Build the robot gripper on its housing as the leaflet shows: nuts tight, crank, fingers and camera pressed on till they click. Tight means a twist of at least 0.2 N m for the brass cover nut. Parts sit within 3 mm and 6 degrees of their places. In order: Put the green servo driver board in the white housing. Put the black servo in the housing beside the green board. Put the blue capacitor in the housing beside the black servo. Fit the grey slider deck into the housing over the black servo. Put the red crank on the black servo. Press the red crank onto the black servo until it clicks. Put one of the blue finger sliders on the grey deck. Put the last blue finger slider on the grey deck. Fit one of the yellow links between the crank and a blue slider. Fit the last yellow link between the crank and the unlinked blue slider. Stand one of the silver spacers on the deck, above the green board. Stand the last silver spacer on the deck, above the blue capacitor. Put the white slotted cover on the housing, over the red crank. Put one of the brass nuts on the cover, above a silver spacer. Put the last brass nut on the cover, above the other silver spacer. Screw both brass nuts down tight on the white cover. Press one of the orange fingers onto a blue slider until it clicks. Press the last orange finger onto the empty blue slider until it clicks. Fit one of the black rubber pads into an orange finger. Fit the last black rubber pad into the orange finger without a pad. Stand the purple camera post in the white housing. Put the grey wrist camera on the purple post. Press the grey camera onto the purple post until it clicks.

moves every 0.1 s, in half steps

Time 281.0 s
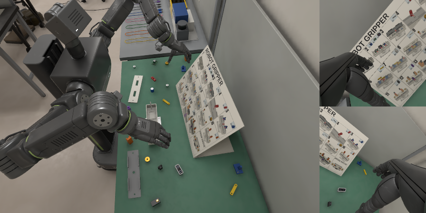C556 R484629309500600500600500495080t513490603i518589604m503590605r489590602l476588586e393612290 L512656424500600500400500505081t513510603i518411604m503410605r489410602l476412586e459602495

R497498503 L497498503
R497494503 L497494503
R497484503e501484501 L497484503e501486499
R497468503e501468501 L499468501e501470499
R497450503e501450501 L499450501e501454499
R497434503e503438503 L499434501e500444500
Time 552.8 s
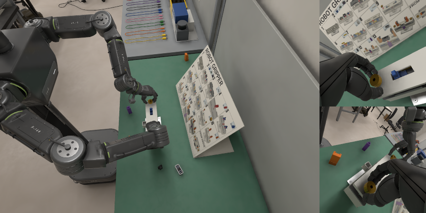C556 R477693341500600500466500594025t512520605i520557604m505558604r492536547l482535543e422627295 L472693390500600500406500466028t512481604i520441605m506441605r492466555l482467550e425616446

Rt500499500i500502501m500501501r500500501l500500502
Rt501505500i500498501m500497501r500498509l501497507 Lt500495500i500505500m500505500
Rm500497501 L499500501
R497498503500516500500i500496500m500496500 L499498501500516500500t500495500m500505500
R497498503500542500500t501504499i500499500m500499500r500500501l500500501 L497498500500542500500t500497499i500502499m500501499
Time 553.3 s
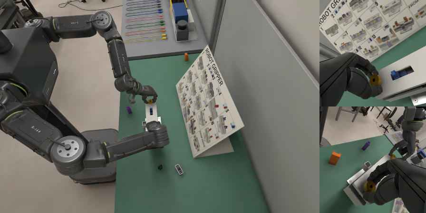C556 R477693341500600500469500595020t512523605i520556605m505556605r492534555l482532550e422627295 L473693390500600500405500469020t512478605i520445606m506445606r492466555l482467550e425616446

R497500500500578500500t501510497i499497499m500497498r500500498l500501499e467482445 L497498500500578500500t501490497i499505498m499503498r500500498l500500498e493502561
R497500500499614499500t502516495i499494498m500495497l501500498 L496500501499612501500t502485495i499507498m499506497l501500498
R496498501500630500500m500494497r500500497l501500498 L497498503499628501500r500500497
R496496501501628499500t502514496i499491498m499492498l501500498e466470449 L497496506499628499500t501486496i499507498m500507498l501500498e485480564
R497496503504616499500r500500498l500500498 L497498503499618499500t499487496i499508498r500500498
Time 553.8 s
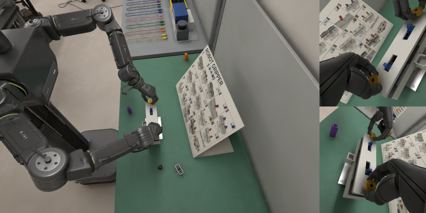C556 R477694341499600497538503592017t512526604i521556605m505555604r492534552l483533547e414622283 L472693390499600501407499537017t514475604i520446605m504445605r492466552l483467547e423615458

R497496503504606496500m500493498r500500498l500500498 L497498503497608500500r500500498l500500498
R494496503504594496500r500500498l500500498e503432503 L499498504497596500500r500500498l500500498e499468499
R494496506504588499500e501462501 L500496503497588497500
R494496506504584499500m500495498r500500498l500501498e499506496 L503496503497584497500m501509497r500500498l500499498
R497496506501592499500e494538494 L501496501497590497500e493560521
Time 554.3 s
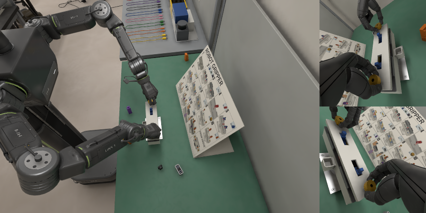C556 R477694341499600499584502555017t511526604i521556605m505555605r492534549l482533544e412614281 L472694390500600502445498584017t514475604i520447605m505445605r492466549l482467544e422611461

R499496504500608497500 L501496501497606500500e492622509
R500496503500626497500r500501499l500501499 L499496501496624501500i498506498m500507498r499499499l500499499
R500496503500642494500t505512497 L500496503494642503500
R500496503500642494500e554518568 L499498504494642503500t497484495m500504498r500499499
R501496501499608496500m500494498r500501499 L496498501493608504500
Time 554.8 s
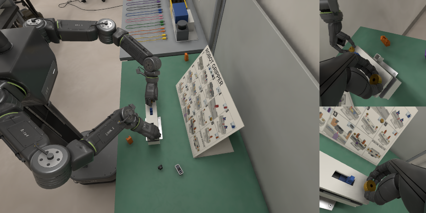C556 R477693341499600500599501485017t511526604i521555605m505555605r492535548l482535543e415621285 L473693390501600503515497599017t515475604i520445605m506446605r492466548l482465543e422630455

R501496501499566496500t504511497i498493498m500495499 L494496500494566503500
Ri498494498m500497499l500501500 L494496500496530501500
Rt504511497i498496498m500498499r499501499 Lt496487496i499508498m500507498r499499499
Rt505509497i499497499m500499499
R499498501499502501500
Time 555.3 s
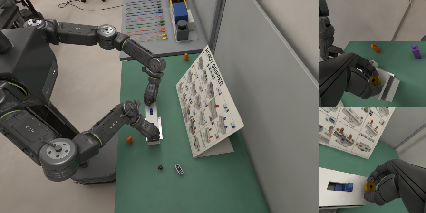C556 R477693341501600500591499458018t511524604i520555605m505554605r491536547l482535543e419621290 L473693390500600500542500591017t512476604i520446605m506445605r491465547l482465543e423633447

Rt505513496i499495499m500497499
Rt504516495i499493498m500495498
R499498501500500500500t504517495
hold
Ri499493498
hold
R499498501500498500500t503513496i499494498 L497498500500496500500t499488497i499505499m500506498
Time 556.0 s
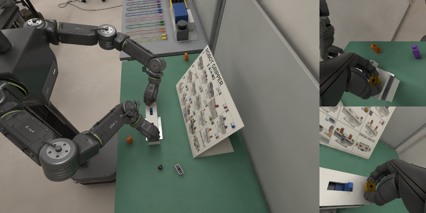C556 R477693341501600500591499458017t512524604i520555605m505554604r491536547l482536543e419621290 L473693390500600500542500591017t512476604i520446605m506445605r491465547l482465543e423633447

R500498500499476501500t501505499i500498500m500498500 L497498500500474500500t500496499i500502499m500502499
R500498500499446501500t500499500i500501500m500501500 L497498500500444500500t500501500i500499500m500499500
R500498500499406501500t500499500i500501500e466484455 L499498501500406500500t500501500i500499500m500499500e486482593
R499498501499378501500t500499500i500502500m500502500 L499498501500378500500t500501500i500498500m500498500
R497498500500372500500t500499500i500503500m500503500 L496498501497372500500t500502500i500498500m500497500
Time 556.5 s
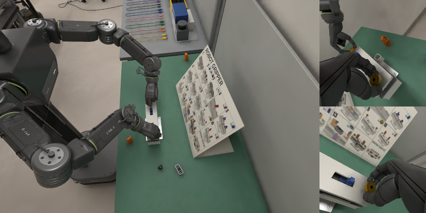C556 R477694341500600499600500494022t512521604i520556605m505555605r491536547l482535543e415619284 L473694390501600502506498600022t512478604i521444606m506444605r491465547l482465543e421630458

R496496499501382501500t500499500 L493496499496382499500t500503500i499498500m500497500e497410545
R496496499503394500500t500498500r500500501 L493496499494394500500t500502500
R499496499503402500500i500501500m500501500l500500501 L492496500494404500500i500498500r500500501l500500501
R501496499503408497500r500500501e504486504 L492498503496410501500r500500503l500501503e503454494
R504494499503412497500r500500501e503498506 L493498501497412500500t500501500i500499500r500501503e497506506
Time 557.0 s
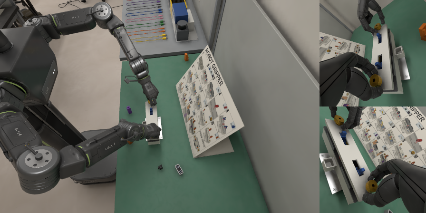C556 R476694341498600499579502561027t512520604i520559605m505559605r491536548l481536544e412613281 L473694390500600502439498579027t512480604i520441606m506441605r491465549l482466544e422613462

R504494501503412497500r500500501l500500501 L496496501496408499500r500501505l500501504
R501494504501394499500r500500501 L501494501499392496500
R500494506503372500500r500499501 L503494503499370496500r500501504l500500502
R496496504506352500500m500501500r500500502l501498503 L503496500499352496500r500500502l501500501e518528428
R496496504507344501500r500500502 L501496499500344494500l501500501e521518402
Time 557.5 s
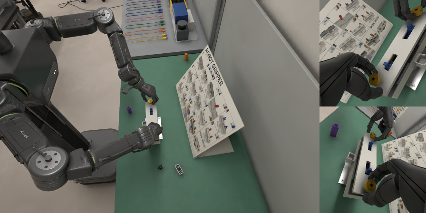C556 R477694340499600496530504595027t512519604i520559605m505559605r491535549l481535545e415622285 L472694390498600501404498530028t512481604i520441606m506440605r491466554l481467548e422621460

R494496506508376500500 L500496500501376496500t501500500r500500501
R494496506506420500500r500500502l500500501 L497496500501420496500l500500501e512502431
Rl500500501
Rr500500502l500500501 L494496503
Rl500500501
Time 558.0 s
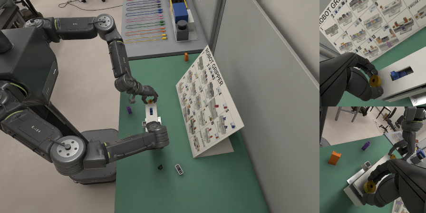C556 R477693341500600500467500594027t512519604i520559605m505559605r491535552l482534548e422627295 L473693390500600500406500467028t513481604i520441606m506440605r491466555l482467549e424621448

R497498503r500500501
Rr500500501l500500501
Rt501502500i500499500m500499500r500498502l501499502 L499500501t500499500i500502500m499502500
Rt501505500i500496500m500496500 Lt500496500i500506500m499505500
R496498501500502500500i500496500r500499501 L497500503500502500500m500505500e501492496
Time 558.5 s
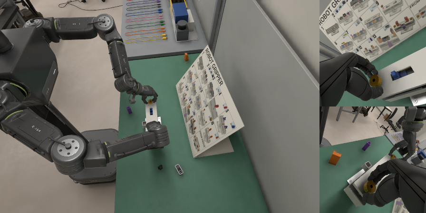C556 R477693341500600500466500594024t513521604i520558605m505558605r491534555l482533550e422627295 L473693390500600500406500465024t513480604i520443606m505443605r491466555l482467550e424621448

R496498501500522500500i500496500m500496500 L497498503500524500500t500496500m500504500e500484508
R497498500500552500500t500504499i500499500m500499500l500500499 L497498503500552500500m500501499
R497498500499590499500t501510497i499497499m500498499r500500498l500500498 L497498503500590500500t500492498i499505498m500504498r500500498l501500499
R497498500499622499500t502516495i499494498m500495498 L496498501500620500500t501486495i499508497m500506497l501500498e486478574
R497498503501630499500t502514496i499492498r500500497l501500498 L496498501500630500500t500485495m500507497r500500497
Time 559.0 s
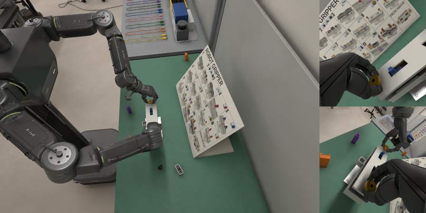C556 R477694341500600498501502600018t512526604i520556605m505556605r491534554l482533549e417624288 L473694390500600501400500500018t514476604i520446605m505445605r491466554l482467548e423617454

R497496503503626497500t502513496i499491497m500492497l501501498 L496498504500626500500t500485496i499508498m500508498l500500498
R497496503503616497500i498490497r500500498e479464470 L496498504499618501500r500500498l500500498e492462528
R497496503503604497500r500500498l500500498 L496498504497606500500m499509497r500500498
R496496504504596499500t502513496m500494498r500500498l500500498 L500498503497596500500t500487496r500500498l500499498
R496496504506590497500 L501496501497588497500
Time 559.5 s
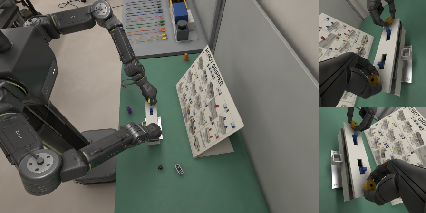C556 R477694341499600497565503576017t513526604i520556605m505554604r492534551l482533546e411617280 L472694390499600502424498565017t513474604i521446605m505444605r492466551l482467546e422611461

R496496504504588499500r500501498l500501498 L501496501497588497500t500489497r500500498l500499498
R499496504503600497500e517498514 L501496501496600499500
R499496504500616497500 L500496503497616500500t498487496i498507498m501506498r500499498l500499498
R500496503499634496500r500501498l500501499 L499498504496636501500t497488496i499506498e504600445
R500494503499648496500 L499498504494648503500t496489497i499505499m501504499
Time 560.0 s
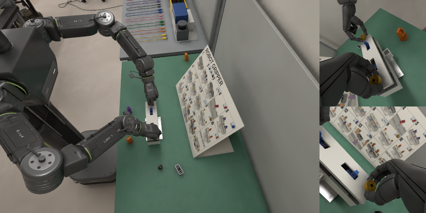C556 R477694341498600500597502522017t512526604i520556605m505555605r492535549l482534544e413617282 L473694390500600504477497597017t515476604i520447605m505447605r492466548l482465543e421626461

R500494503499628496500e553520569 L496496501492630503500t496491497r500499499
R500494503499588496500 L494496500492588503500i498508498m500505498
Lt497493498i498507498r500499499
R499496501t504515495i499493498r500501500 Lm500504498r500499499
R499496501 Lt498491497m500504498
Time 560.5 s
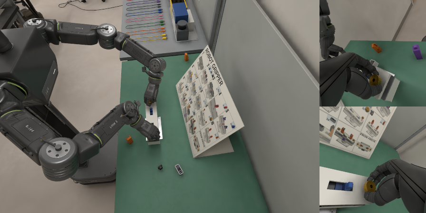C556 R477694341500600500591500458017t511524604i520555605m505554604r492535547l482535543e419620290 L473693390500600500541500591018t513476604i520446606m505446605r492464547l481465543e423632447

Lt499489497i499507498m500505498
Lt499487496
Rt504515496m500496498 Lt500487496m500506498
R499496501500482500500t502507498i499497499m500498499 L497498500500482500500t500494498i499503499m500503499
R499496501500456500500t500500499i500501500m500501500 L497498500500456500500t500501500i499500500m500499500
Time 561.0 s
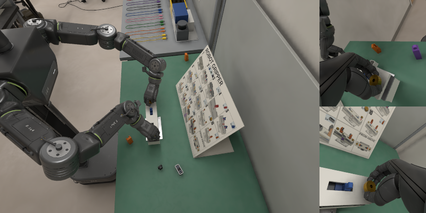C556 R477694341500600500591500459018t511524604i520555605m505554604r492536547l482535543e419620290 L473693390500600500541500591018t513477604i521447605m505446605r492464547l481465542e423632447

R499498501499418501500t500499500e470486459 L499498501501418499500t500501500i500499500e488484586
R499498501499384501500t500499500i500502500m500502500 L497498503501384499500t500501500i500498500m500498500e485458603
R497498500500372500500t500499500i500502500m500502500 L494498503499374499500t500502500i500498500m500497500
R497498500500380500500t500499500i500502500m500502500 L493498501496382499500t500503500i500497500m500497500e493414558
R497496500501396499500e486466486 L492496500493396499500t500502500
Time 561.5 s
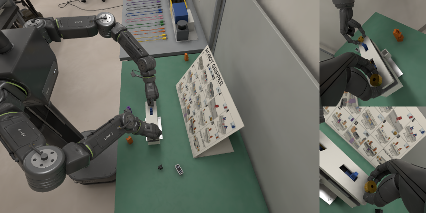C556 R477694341499600499597502522023t512521604i520557605m505557605r492536547l482535543e413616282 L473694390500600503477497597025t512480604i520443606m505442605r492464547l481465542e421624462

R499496499501408499500 L493498499494408500500i500498500r500500501l500500501
R501494499503418497500 L494496503494418500500m500499500r500501503l500501503e511370432
R501496499503426497500e506492506 L493498504496426501500r500503504l501503504e505412446
R503496500503432497500e497528497 L493498504497430500500m500499500r500501505l500501503e500480489
R501494501501434499500 L493496501499432501500l501502503e499530518
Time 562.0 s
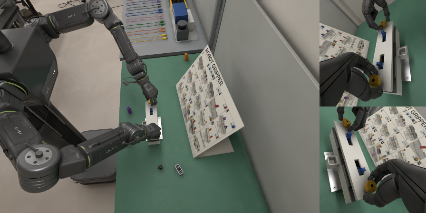C556 R477694341499600499575501566024t512521604i520558605m505558605r492536547l482535543e413612282 L473694390500600501434499575027t512481604i520441606m505441605r492466550l482467546e422604456

R500496503501430499500 L499496501499428499500r500500502
R499496504500408500500t500499500 L501496501500408497500r500500502l501501502
R497498503501380501500m500501500r500498502l500499502 L501496501499380496500l500499502
R496498501503356500500t501499500i500501500r500498503 L501496499499358496500r500500502l500500501
R496496504506348500500r500498503e565550596 L500496500499350496500l500500501
